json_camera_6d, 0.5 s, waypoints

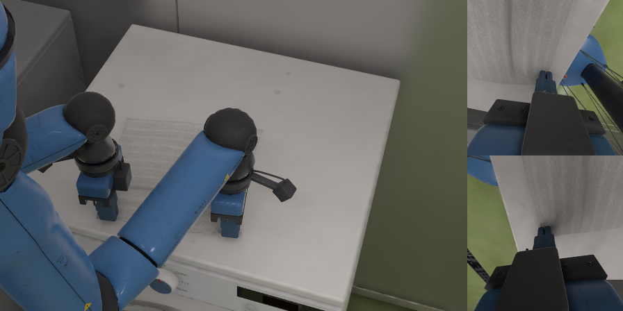R -5 121 1190, 0 68 73, 14 -73 67, 2. L -212 95 1212, 0 68 74, -15 73 -67, 1. Camera 1820, 1 -68 -73
{"right": {"position": [-0.005, 0.121, 1.190], "rotation": [-0.990, -0.106, 0.094, 0.141, -0.725, 0.674], "gripper": 0.002}, "left": {"position": [-0.212, 0.095, 1.212], "rotation": [0.989, 0.110, -0.095, -0.145, 0.728, -0.670], "gripper": 0.001}}

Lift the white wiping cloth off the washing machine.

{"right": {"position": [-0.004, 0.117, 1.186], "rotation": [-0.990, -0.107, 0.094, 0.142, -0.722, 0.677], "gripper": 0.003}, "left": {"position": [-0.213, 0.091, 1.210], "rotation": [0.989, 0.111, -0.094, -0.145, 0.726, -0.672], "gripper": 0.003}}
